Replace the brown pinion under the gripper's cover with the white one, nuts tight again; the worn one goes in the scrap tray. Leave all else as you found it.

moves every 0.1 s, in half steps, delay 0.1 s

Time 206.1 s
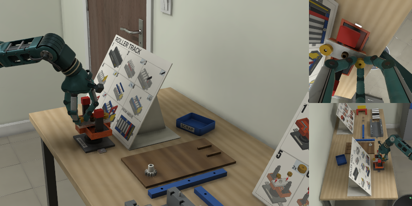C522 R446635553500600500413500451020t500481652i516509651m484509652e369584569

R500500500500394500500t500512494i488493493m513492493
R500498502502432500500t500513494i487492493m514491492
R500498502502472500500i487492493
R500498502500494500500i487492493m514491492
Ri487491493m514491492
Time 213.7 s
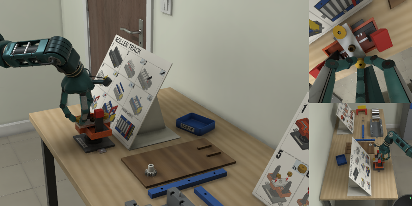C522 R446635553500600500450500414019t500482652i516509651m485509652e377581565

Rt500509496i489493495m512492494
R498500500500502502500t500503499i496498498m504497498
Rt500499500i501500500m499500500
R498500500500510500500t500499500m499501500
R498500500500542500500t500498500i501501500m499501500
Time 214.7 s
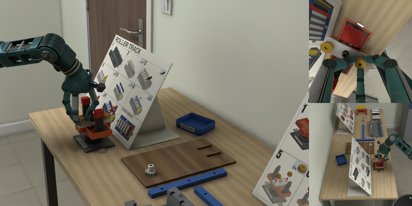C522 R446634553499600500407499462029t500477653i520511652m481511653e369584569

R502500500500564498500t500499500i501501500
hold
hold
hold
R500500500
hold
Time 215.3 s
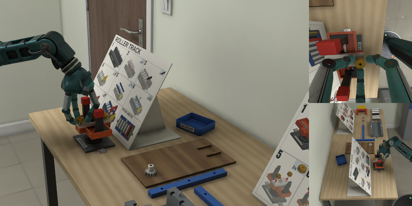C522 R446634553500600500400500508032t500476653i521512652m479512653e365585572

Rt500505500i497498501m505497500
hold
Rt500505500i496498500m505497500
Rt500505500i495497500m505497500
Rt500501500i495497500m501500500
Rt500502499i499499499m502499499
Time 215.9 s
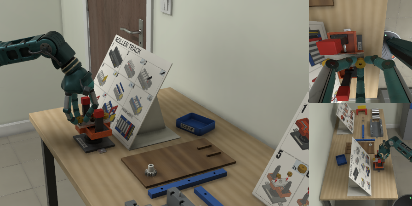C522 R446634553500600500400500507022t500481653i517510653m483510654e365584572

Rt500507497i493496496m509495496
Rt500511495i489493493m514492493
R500500500500486500500t500511495i488493494m514492493
R500500500500458500500
R500500500500436500500
R500500500500428500500
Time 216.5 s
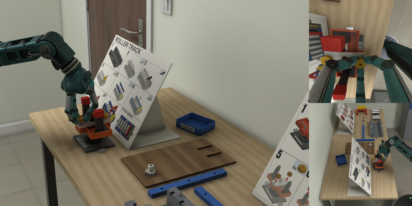C522 R446634553500600500401500489020t500482653i516509652m484509653e366584571

R500500500500444500500
R500500500500470500500t500511495i487493493m514491492
Rt500510495i489494494m513492493
Rm512492493
Rt500510496
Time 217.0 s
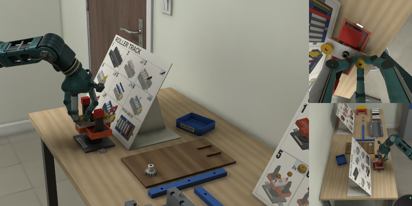C522 R446634553500600500409500458020t500482652i516509652m484509653e369584569

R500496500
R500492500
R500492500
hold
hold
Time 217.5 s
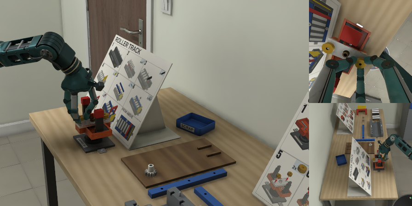C522 R446633553500600500409500458020t500482653i516509652m484509653e369584569

hold
R500490500
R500480500
R500464500
R500450500500496500500
R499430504500494500500t500511495i490493495m511492495
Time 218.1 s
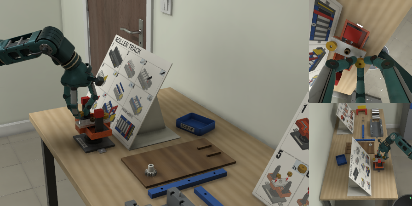C522 R446628553500600500409500458019t500481653i515509652m485509652e369584569

R498420516500490500500i490493495m511492495
R493440548500486502500t500512495i489493495m511492494
R486476581500480502500t500513493i488492493m513491492
R481510602500478502500t500515493i486491492m515490491
R479530606500480500500t500513494i488492493m513491493
